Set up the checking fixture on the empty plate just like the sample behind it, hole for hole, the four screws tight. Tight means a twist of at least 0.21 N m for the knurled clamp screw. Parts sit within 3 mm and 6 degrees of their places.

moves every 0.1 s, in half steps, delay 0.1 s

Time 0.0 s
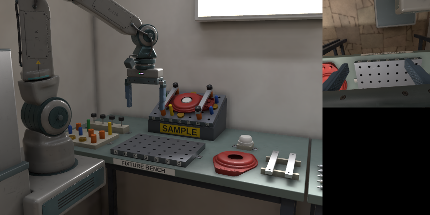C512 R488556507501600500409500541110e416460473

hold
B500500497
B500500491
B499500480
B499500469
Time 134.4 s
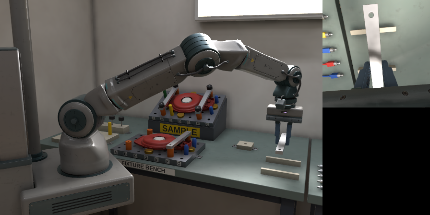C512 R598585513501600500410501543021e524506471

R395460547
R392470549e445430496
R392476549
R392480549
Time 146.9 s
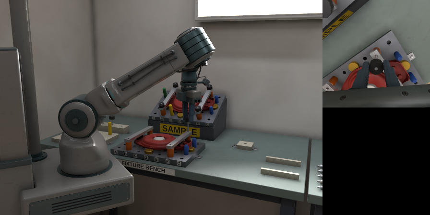C512 R529585569500600501556501417027e525507481

hold
hold
R500514500e506512501
R500528500e510518503
R500540500e511520505
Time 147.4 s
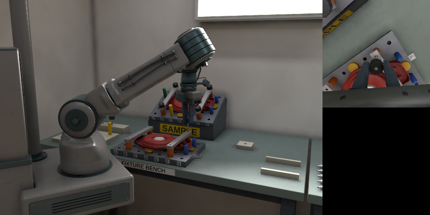C512 R529588569500600501556501417027e526509481

R500540500e509516506
R498534501e508514504
R498522501e505510504
R500510500e503506500
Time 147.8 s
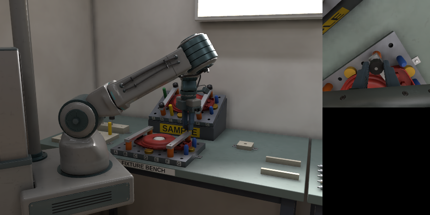C512 R529594569500600501556501417027e527512482

R500504500500508500500
R500504500500546500500
R500504500500588500500
R500504500501614502500e479466513
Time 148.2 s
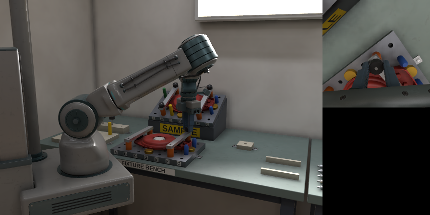C512 R529595569500600501529501404027e525509484

R500504500501620502500
R498504501501620502500e476466515
R498504501501620502500
R497504500501620502500
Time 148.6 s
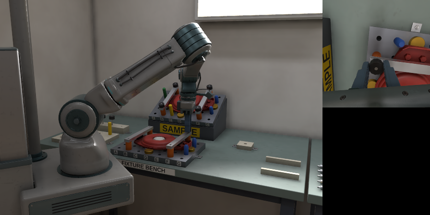C512 R529595569501600501457502410027e520501486

R499504498501620502500e473466520
R499504498500620503500
R499504498500620503500
R497504500500620503500e469470525
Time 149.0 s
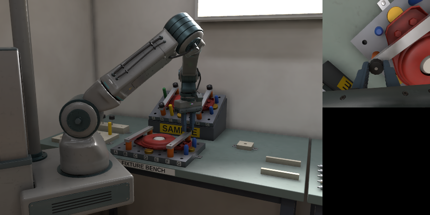C512 R529595569500600502404501471027e514494491

R497504500501620502500
R497504500501620502500
R497504500500620503500e467476526
R497504500500620503500
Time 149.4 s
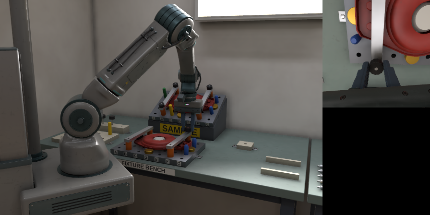C512 R529595569501600502414500552027e507488496

R497504500500620503500
R497504500500622503500e470482527
R497504500500622503500
R497504500501620502500
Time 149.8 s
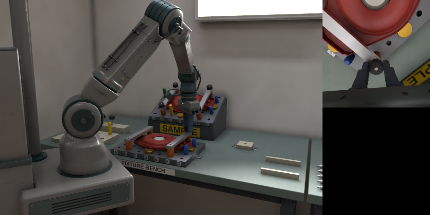C512 R529595569501600501482499598027e501484502

R497504500501620502500
R497504500501620502500e475490523
R497504500501620502500
R497504500501620502500
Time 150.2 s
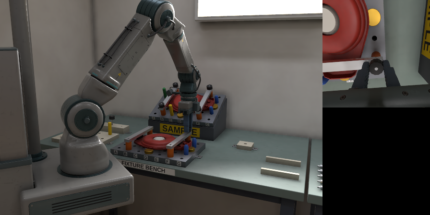C512 R529595569501600501560499580027e495481507

R497504500501616502500
R497504500501596502500
R497504500501572502500
R497504500501540502500
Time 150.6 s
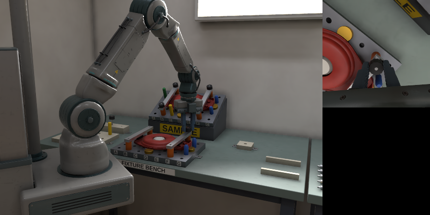C512 R529595569501600501599499514027e490480512

hold
R497504500498504501500
hold
hold
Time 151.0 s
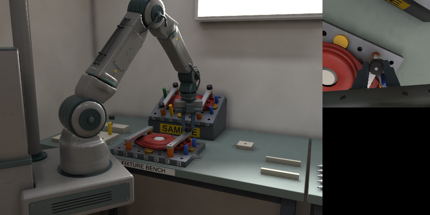C512 R529595569501600501600499507027e489480512

R497504500501500502511
hold
hold
hold
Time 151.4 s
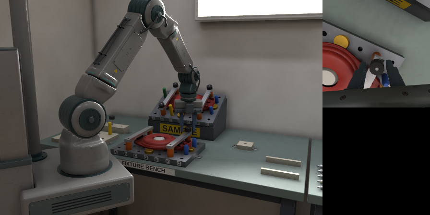C512 R529595569500600502600500507038e489480512

R500498500500492500500
R500498500500454500500e515504487
R500500500499410498500
R502500499499386498500
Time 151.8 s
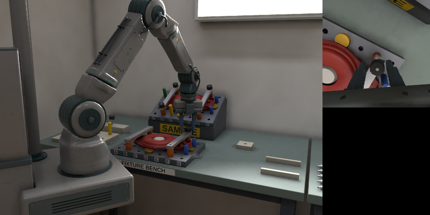C512 R529595569500600501593499537038e492481510

R500500500500382500500e530510473
R500500500500382500500
R502500499500382500500
R500500500502382499500e534512472
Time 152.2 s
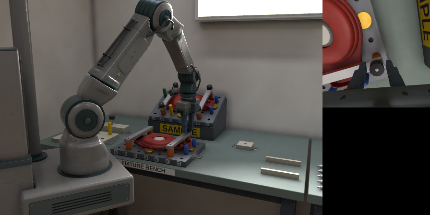C512 R529595569500600501535499594038e497483505

R500500500500382500500
R502500499499382498500
R498500501499382498500e533520474
R497500500500382497500
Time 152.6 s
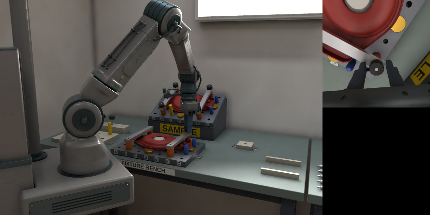C512 R529595569501600501463499593038e504486499

R502500499500382500500
R500500500500382500500e535528474
R501500502500382500500
R500500500499382498500
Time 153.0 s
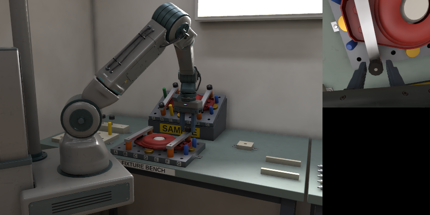C512 R529595569500600501406500535038e511491494

R500500500499382498500e534532475
R498502501499382498500
R502502499500382500500
R500500500500382500500e532536476
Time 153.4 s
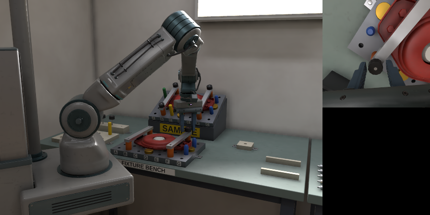C512 R529595569500600501416501445038e517498489

R500500500502382499500
R500500500500382497500
R500500500499380498500e527538483
R500500500499380498500
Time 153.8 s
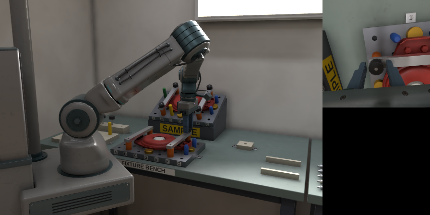C512 R529595569501600501475502403038e523505485

R502500499499386498500e525540484
R498498501500406500500
R498500501500430500500
R502502499500462500500
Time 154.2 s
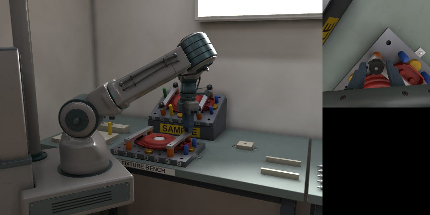C512 R529595569500600501550501414038e527512483

hold
R500500500500498500500
R498500501500500500462
hold
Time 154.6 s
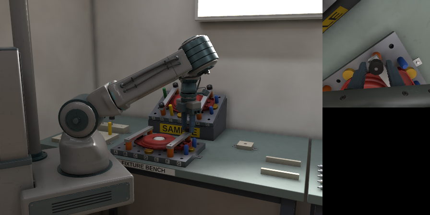C512 R529595569500600501556501417037e528512482

hold
hold
R500500500500508500500
R500500500500546500500
